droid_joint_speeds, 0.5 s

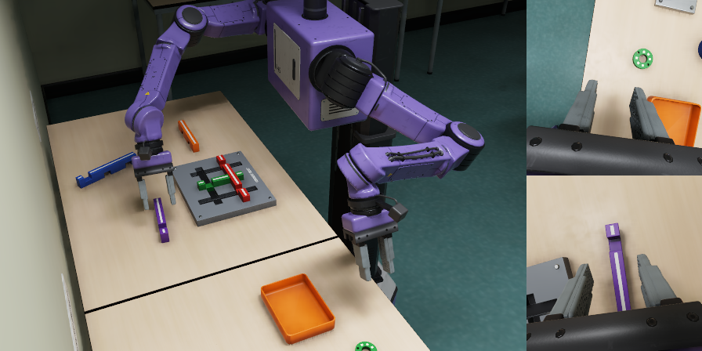R joints 100 -8 56 61 124 49 -52, 533 173 74, 2 47 -88, 100 -4 0, 56. L joints 118 146 75 131 6 124 30, 174 629 133, -3 42 -91, 100 7 0, 42. Torso joints 677. Base. Camera 633 1354 936, -25 -79 -57, -95 32 -3

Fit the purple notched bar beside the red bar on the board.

[-0.01, -0.01, 0.00, -0.02, 0.00, 0.01, 0.01, 0.40, -0.05, -0.01, 0.01, 0.00, 0.06, -0.05, 0.05, 0.55, 0.000, 0.000, 0.000, 0.000]
